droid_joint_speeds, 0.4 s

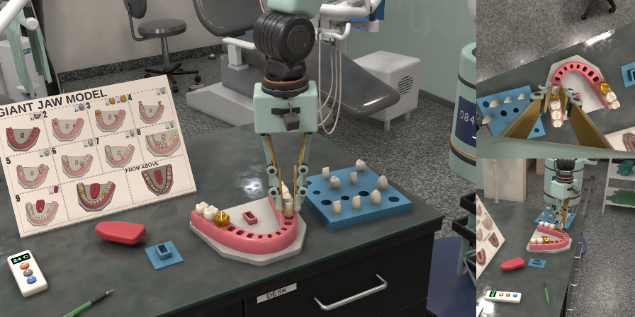R joints -9 46 109 0 25 -52, 760 118 95, 0 0 -100, 88 -48 0, 23. Torso joints 155. Base. Camera 1235 996 689, -35 -83 -45, -91 42 -6

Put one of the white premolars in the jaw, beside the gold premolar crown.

[0.00, 0.04, 0.00, 0.00, -0.03, 0.00, 1.00, 0.000, 0.000, 0.000, 0.000]
